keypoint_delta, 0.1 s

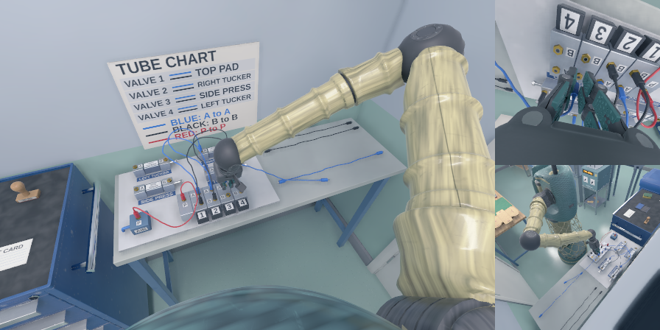R -76 659 534, -12 93 35, -94 1 -34, 14. Base. Head -18 47. Camera 765, 0 73 68, 100 0 0

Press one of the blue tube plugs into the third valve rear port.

R497513499488501496513500505 B500500500
